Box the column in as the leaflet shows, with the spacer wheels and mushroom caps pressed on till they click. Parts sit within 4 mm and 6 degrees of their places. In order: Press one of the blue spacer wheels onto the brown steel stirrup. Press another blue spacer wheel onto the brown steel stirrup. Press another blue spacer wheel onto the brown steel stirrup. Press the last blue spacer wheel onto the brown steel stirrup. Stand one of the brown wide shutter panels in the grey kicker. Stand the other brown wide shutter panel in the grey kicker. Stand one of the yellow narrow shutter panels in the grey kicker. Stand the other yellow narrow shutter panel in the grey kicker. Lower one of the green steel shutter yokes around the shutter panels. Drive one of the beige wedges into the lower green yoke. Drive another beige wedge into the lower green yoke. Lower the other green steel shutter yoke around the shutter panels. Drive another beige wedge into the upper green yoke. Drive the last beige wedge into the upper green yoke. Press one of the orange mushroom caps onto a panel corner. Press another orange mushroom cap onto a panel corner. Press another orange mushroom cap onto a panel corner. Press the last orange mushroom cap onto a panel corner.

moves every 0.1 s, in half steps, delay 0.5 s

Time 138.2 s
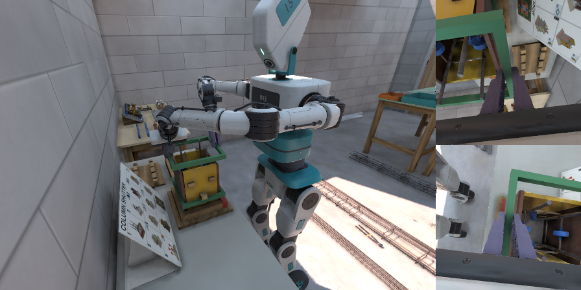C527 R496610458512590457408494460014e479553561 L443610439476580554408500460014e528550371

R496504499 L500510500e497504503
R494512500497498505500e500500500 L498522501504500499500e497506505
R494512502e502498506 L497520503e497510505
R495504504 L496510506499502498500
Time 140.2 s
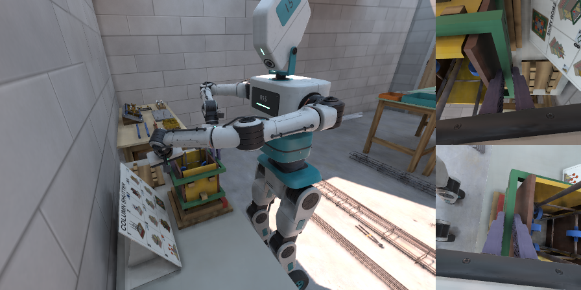C527 R495627459508586450409486461016e483562567 L443628440490583555409515461016e521561383

R503500501491500518500 L502498499509500482500
R503500503494498513509 L502498499506500487509
R503500503499500504509 L502498499502500493509
R503502501500500500509 L504498499501500496509
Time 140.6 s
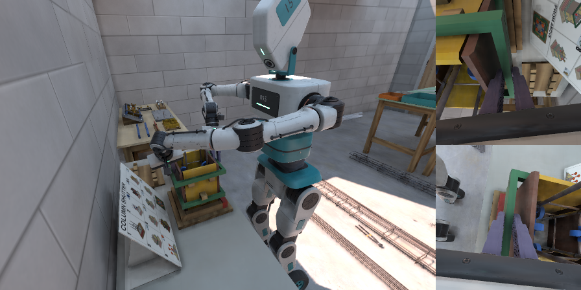C527 R495629459508586450409486461016e483562567 L443629440490583555409515461016e521561383

L502500499500500500509
hold
hold
hold
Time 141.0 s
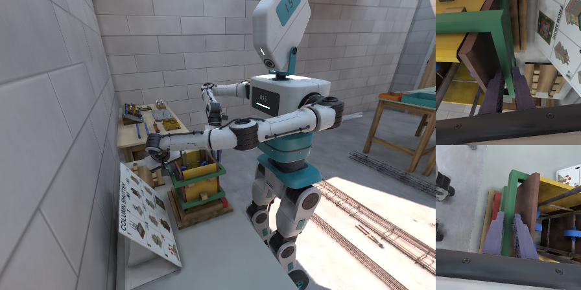C527 R495629459501584446411477462017e484563569 L443629440497581558411524462018e519564391

R503490501506500492500 L497486499496500508500
R504476501509500482500 L497472499493500517500
R509468501506500487500 L492462496494500515500
R509470503504500492516 L490466495497500505515
R511472507501500497500 L486472496
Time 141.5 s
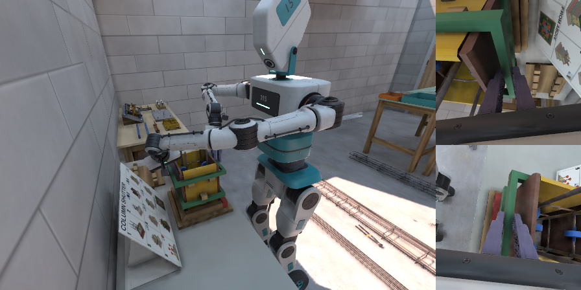C527 R495629459501584446411476461017e484563569 L443629440497581558411524461018e519564390

R510474505 L485476494
R512476504e502482506 L489476493
R511478503 L492478496
R505486503 L495488497
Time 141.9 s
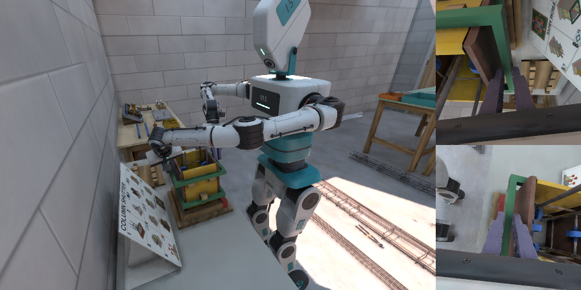C527 R496624459509586450409486460016e483560567 L442623439489583555409514460017e521558383

hold
L501500502
hold
hold
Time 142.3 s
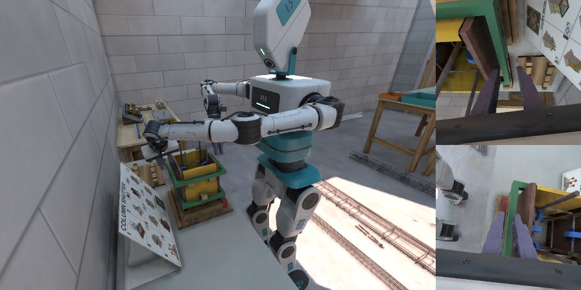C527 R499618460509586450409487460029e483557568 L439618438490583555409515461032e520556387

hold
R502472499502506499500 L510482491497508499500
R504440501504512501500 L523468482496518499500
R498412507509524501500 L542470476491532499500
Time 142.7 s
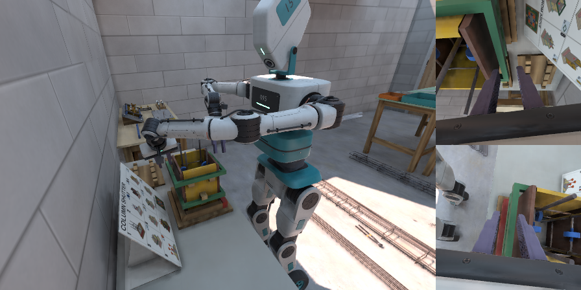C527 R499617461509586450409487460032e484557568 L439617438490583555409515461032e520556387

R482398514513536500500 L556480467484544497500e499472509
R456414538515542499500 L560482464483550499500
R429440561514544498500 L559482462483552499500
R409472574514544498500e531490543 L558484460484552501500
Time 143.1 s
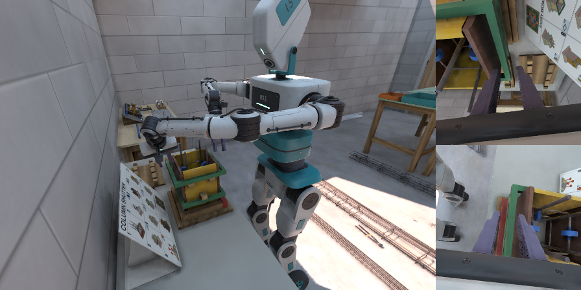C527 R499610461507587451407487464032e483553568 L441613436493584554407514466032e520554387

R396500580515544495500e530500541 L558486460484552503500
R396520580515544495500 L559486455482552504500
R400534581515544495512 L558484458483552506500
R407550581515544493500 L555482461485550507500e526464464
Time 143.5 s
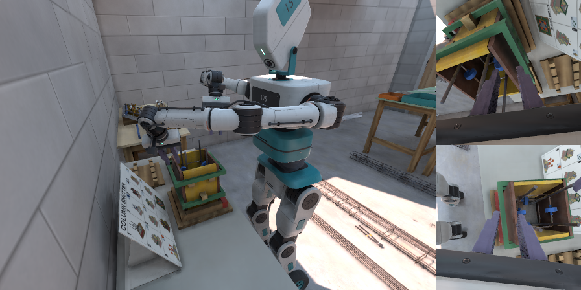C527 R491592469494591460401490493032e485544569 L454609428511590542401512500032e520549386

R412562577513544494500 L555482461486550509500e529464461
R417574569513544494500 L555484461488552508500e535470459
R422582563512544492500 L555486461489550510500
R424584565511544490500 L553484462489550512500
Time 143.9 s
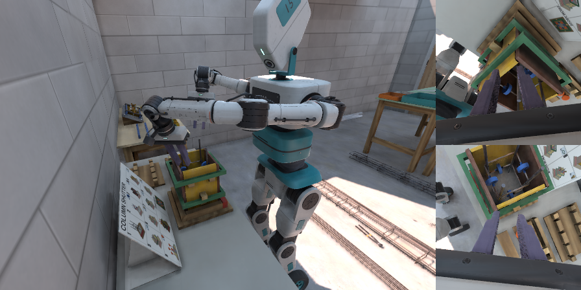C527 R469595487487595473403493524032e491546577 L466606419520595524408510538032e524543379

R426586570511544490500 L551480462492550513500
R428586570510544491500 L550482465494550513500
R429586565507544489500e483516480 L550484467494550513500
R429588561507544489500e476516472 L550482467494552515500
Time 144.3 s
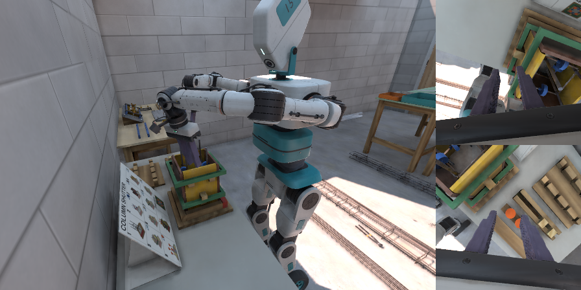C527 R451610502487598486416496554044e492550579 L478602410518598507428509569032e532536369

R435592557507540489500 L550482467496552514500e569492452
R450602546506532492500 L548486465499550515500e575500452
R467606534503522495500 L547490464501550515500
R482590521 L545500458502550514500
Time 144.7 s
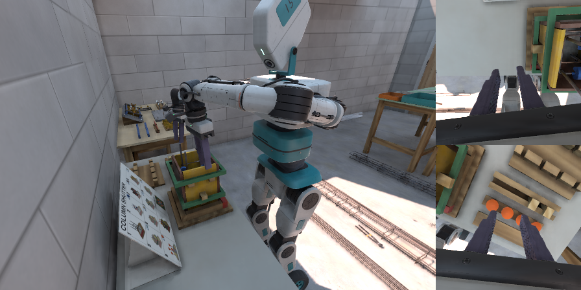C527 R436628517493600496439499579044e489555576 L489598402507600496459507591032e544532358

R492566509501502502500 L541512457504550513528
R497536503 L532528464504550513500
L522542470507550515500
L509552476509550514500
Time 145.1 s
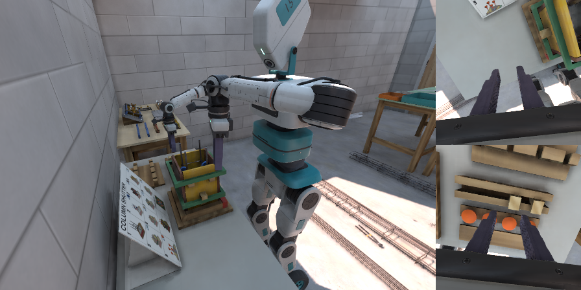C527 R425649527501600499460501591044e483561568 L500595394492599494498505600032e561533346

L499560479508552512500
R500502500 L492562484508552512500
L488562489513550513500
L489562491514550510500e518522498
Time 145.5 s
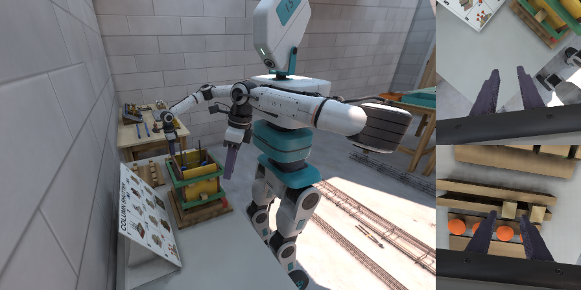C527 R424658528501600500460501592044e483565566 L507601385480598504535503594055e581543338

L492558490511548509500e502518499
L493546492509540510500e498514501
L494534496508530506500
L497516497505516503500
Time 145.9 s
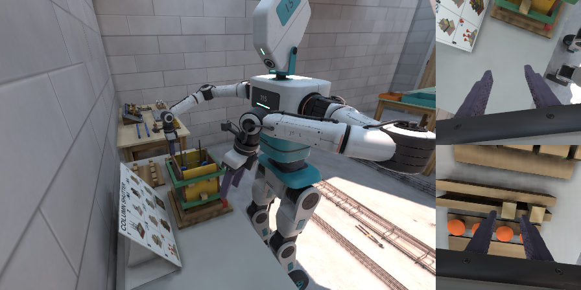C527 R424658528500600500460500592044e483565566 L506614382476595522568501573060e591552336

hold
L500500500
hold
R500504500
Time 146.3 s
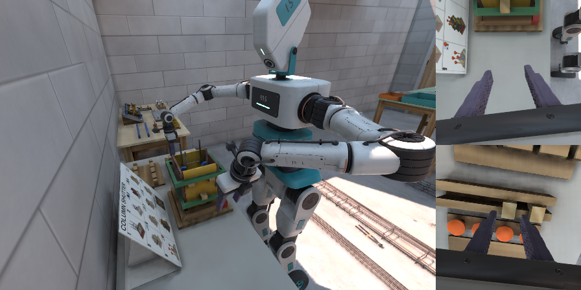C527 R424658528500600500460500592044e483565566 L504625380480591537587500549060e590555336

R496524499
R493546498
R497548497
R499536498501500502460
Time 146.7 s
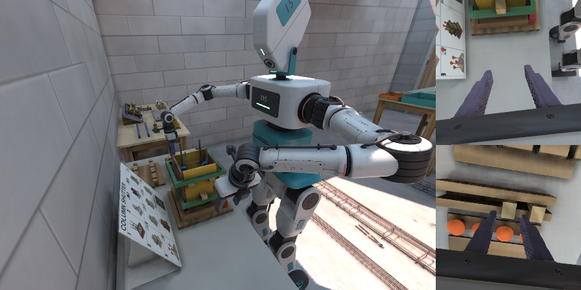C527 R424658528500600500460500592044e483565566 L504626380480590538588500547060e590555336

R499520498501500502460
R500510500500500500460
R500504500500500500464
hold
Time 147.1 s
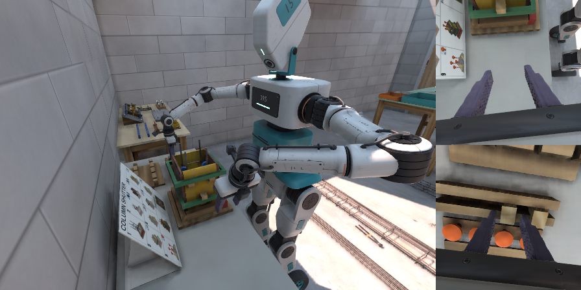C527 R423666528501600500460501592044e482569563 L504626380480591538588500547060e590555336

hold
hold
hold
hold
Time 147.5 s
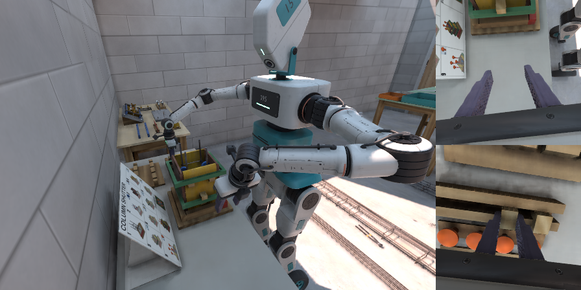C527 R423669528500600500460500592027e481570562 L504626380480590538588500547060e590555336

hold
R501482502
R501458502e505474515
R501432504e507464521
R506416500e507462523
R519402487
R532394477
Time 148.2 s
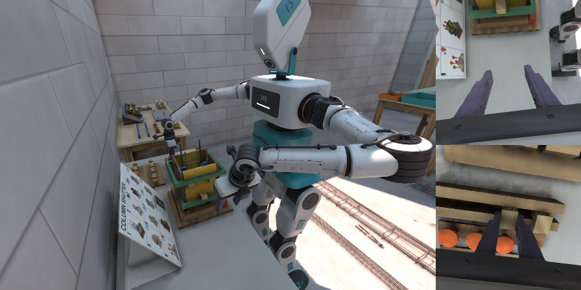C527 R423667528500600500460500592027e482570563 L504626380480591538588500547060e590555336

R539386472
R542384474
R550392473
R563404469e513464515
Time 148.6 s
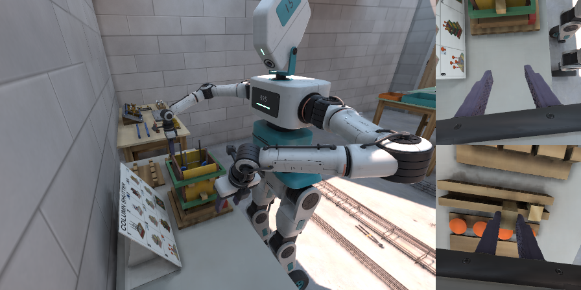C527 R425649527499600500460500592027e484561569 L504626380480591538588500547060e590555336

R578416455
R588428446
R598450440
R606468438
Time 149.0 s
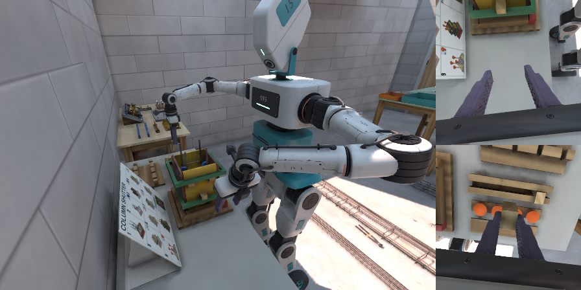C527 R434625521499600500460500592027e488554574 L504626380480590538588500547060e590555336

R612478436
R614484435
R610488430e474476458
R604492426e466474442
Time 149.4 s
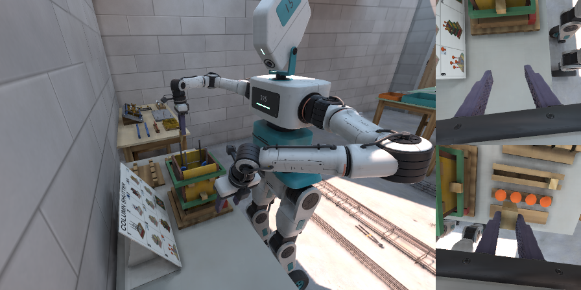C527 R453609510499600500461499592027e489548575 L504626380480590538588500547060e590555336

R592494415e459472414
R577496401e457472394
R564500393e461476382
R549508393e471484381
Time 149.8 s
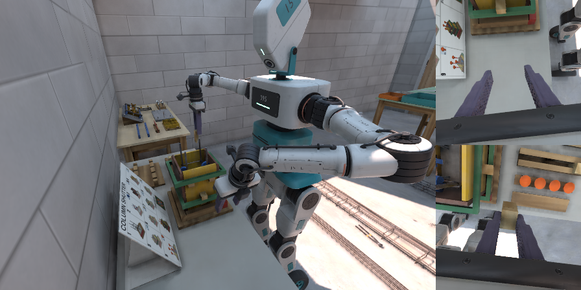C527 R477605495499600500461499592027e485545569 L504625380480591538588500547060e590555336

R525520416
R504526442
R496518470
hold
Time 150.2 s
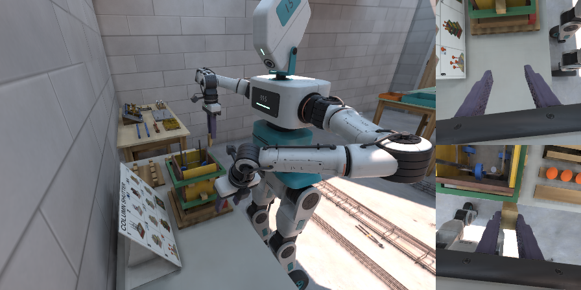C527 R494604475499600501460499592027e476538547 L504626380480591537588500547060e590555336

hold
hold
R499514498
R497528497498502501500
